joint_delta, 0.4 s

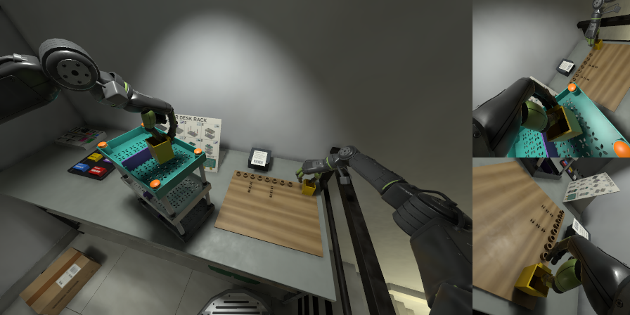R joints 61 42 -67 45 111 -63 -89, 587 -335 86, 12 -3 -99, 28 96 0, 26, tips 15 27 124, 23 67 125, 6 67 125, -10 40 66, -21 39 59. L joints 116 59 -95 107 102 -66 10, 474 198 422, 0 0 -100, -76 65 0, 5, tips 15 -35 124, 23 -54 125, 6 -55 125, -10 -42 56, -22 -42 51. Torso joints 472. Base. Head 0 43. Camera 108 0 686, 73 0 -68, 0 -100 0

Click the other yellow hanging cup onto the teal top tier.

R484477509457502506466499t500500500i500500500m500500500r500500500l500500500 L500500500500500500500495t501485495i498508497m499507497r500500501l500500500 B500500500 E501500
